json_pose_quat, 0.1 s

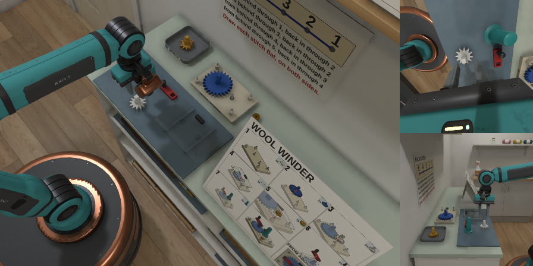R 423 182 99, 0 1 -100, 90 43 1, 32. Base. Camera 410 -445 1001, 16 41 -90, 96 -28 4
{"arm": {"position": [0.423, 0.182, 0.099], "rotation": [0.000, -0.533, -0.846, -0.004], "gripper": 0.032}, "base": [0.000, 0.000, 0.000]}

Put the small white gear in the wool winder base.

{"arm": {"position": [0.416, 0.175, 0.082], "rotation": [0.000, -0.533, -0.846, -0.001]}}
